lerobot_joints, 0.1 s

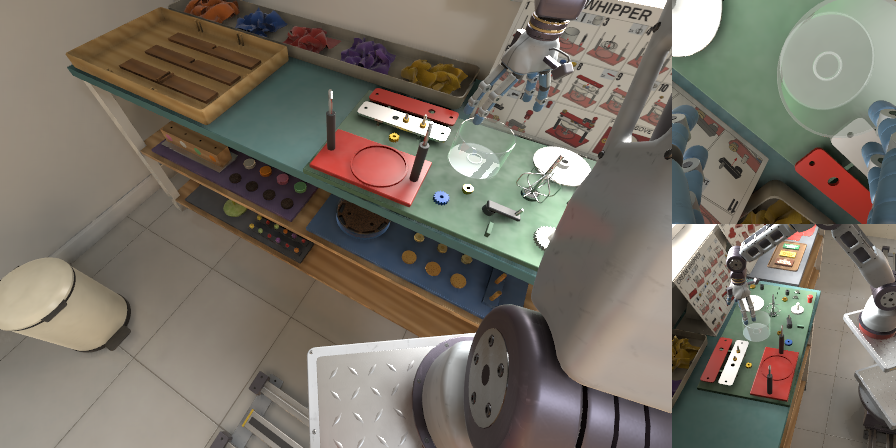R joints 23 35 94 0 51 -125, 845 -231 124, 0 0 -100, -21 98 0, 126, tips 19 -74 147, 18 74 147, -18 74 147, -18 -74 147. Torso joints 355. Head -5 56. Camera 301 184 534, 55 -5 -83, -9 -100 0
{"j1.pos": 22.8, "j2.pos": 34.8, "j3.pos": 94.3, "j4.pos": -0.4, "j5.pos": 51.1, "j6.pos": -124.7, "grip.pos": 100, "thumb_x.pos": 18.7, "thumb_y.pos": -74.3, "thumb_z.pos": 146.6, "index_x.pos": 18.4, "index_y.pos": 73.7, "index_z.pos": 146.9, "middle_x.pos": -18.4, "middle_y.pos": 74.2, "middle_z.pos": 146.8, "ring_x.pos": -18.4, "ring_y.pos": -74.5, "ring_z.pos": 146.9, "t1.pos": 355.0, "pan.pos": -4.9, "tilt.pos": 56.5}

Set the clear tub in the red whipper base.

{"j1.pos": 22.7, "j2.pos": 34.0, "j3.pos": 94.8, "j4.pos": -0.4, "j5.pos": 51.3, "j6.pos": -124.6, "grip.pos": 100, "thumb_x.pos": 18.7, "thumb_y.pos": -74.3, "thumb_z.pos": 147.3, "index_x.pos": 18.4, "index_y.pos": 73.7, "index_z.pos": 146.9, "middle_x.pos": -18.4, "middle_y.pos": 74.1, "middle_z.pos": 146.8, "ring_x.pos": -18.4, "ring_y.pos": -74.4, "ring_z.pos": 147.0, "t1.pos": 355.0, "pan.pos": -4.9, "tilt.pos": 56.5}
